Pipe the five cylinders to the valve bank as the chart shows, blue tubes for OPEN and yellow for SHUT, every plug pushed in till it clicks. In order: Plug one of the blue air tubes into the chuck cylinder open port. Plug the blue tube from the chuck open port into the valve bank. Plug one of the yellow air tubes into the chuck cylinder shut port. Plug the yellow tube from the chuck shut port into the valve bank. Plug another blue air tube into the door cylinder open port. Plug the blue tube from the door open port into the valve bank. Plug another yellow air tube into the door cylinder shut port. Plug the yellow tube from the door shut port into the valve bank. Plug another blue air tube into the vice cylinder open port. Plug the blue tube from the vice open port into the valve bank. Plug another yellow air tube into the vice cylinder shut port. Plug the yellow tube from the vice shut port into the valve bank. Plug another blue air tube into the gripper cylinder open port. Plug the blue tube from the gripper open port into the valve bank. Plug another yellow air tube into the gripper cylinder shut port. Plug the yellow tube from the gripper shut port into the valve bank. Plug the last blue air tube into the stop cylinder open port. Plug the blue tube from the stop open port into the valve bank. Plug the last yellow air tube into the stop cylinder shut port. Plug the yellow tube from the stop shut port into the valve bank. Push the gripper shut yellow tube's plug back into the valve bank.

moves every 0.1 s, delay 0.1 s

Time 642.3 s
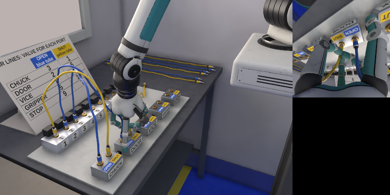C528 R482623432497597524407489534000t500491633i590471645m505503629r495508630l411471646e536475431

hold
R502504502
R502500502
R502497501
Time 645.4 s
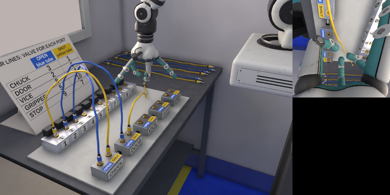C528 R495603488496600498482501598028t500478633i613463629m513518632r487518633l387464629e556458466

R501514546501546499500
R501513547500545499500
R501513547500545499500
R502513547500545499500
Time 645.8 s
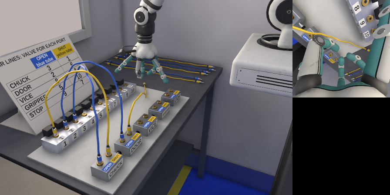C528 R495609509498600500551501586028t500478633i613463629m513518632r487518633l387464629e551465477

R501513546500545499500
R501513546500545499500
R501514546500544500500
R501517542500538500500
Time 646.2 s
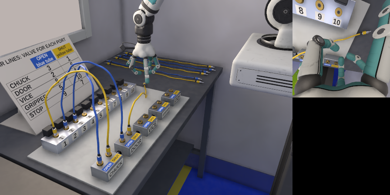C528 R495616529500600500594500533028t500478633i613463629m513518632r487518633l387464629e548474489

R501521538500529500500
R501527532501517500500
R501529526501507501500
R501520515501502501500
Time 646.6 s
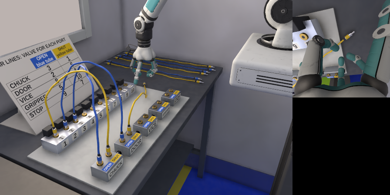C528 R495627545500600499600500496028t500478633i613463629m513518632r487518633l387464629e546486499

R501507505
hold
hold
hold
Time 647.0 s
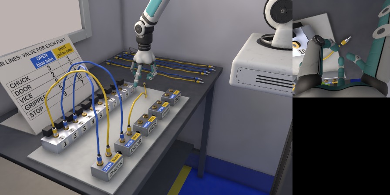C528 R495630548500600500600500495028t500478633i613463629m513518632r487518633l387464629e545491502

hold
hold
R501499499
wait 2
R502489508501499500500t500502500m499499501r501499500
R503480519503498500500t500503500m498497501r502497500
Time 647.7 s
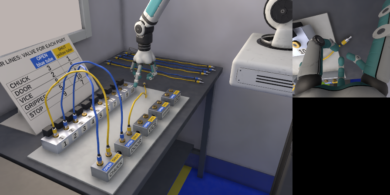C528 R495630548500600500600500496028t500478633i613463629m513518632r487518633l387464629e545491502

R504483532506498500500t500502498i499501501m499499499r501498498l501500501
R505491543507497499500t500501500i500501500m499499500r501499500l500499500
R505497548508496499500t500501499i501500500m499499499r500499499l500500501
R506501547508496500500t500503499i498500502m498497499r501498499l502501502
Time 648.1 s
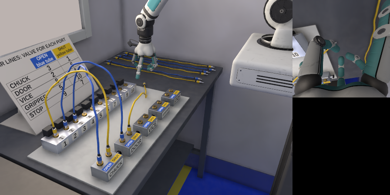C528 R496624564500600509600500500023t500481632i612464630m512516632r489516632l387463629e548490505

R506508541506497500500t500501500i500499500m499499500r500499500l501500500
R505513533504498500500i499500500m500499500r501500500
R503510518t500499501i501500499m500500501r500500501
R501503506502500501500r500500501l498500498
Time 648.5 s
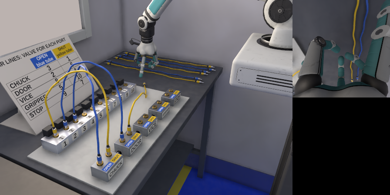C528 R498628581500599516600499504020t500482632i611464630m511515632r489515632l391464633e549499511

hold
Rl498500498
Rl498499498
hold
R501501499t500498500m501502500r499501500
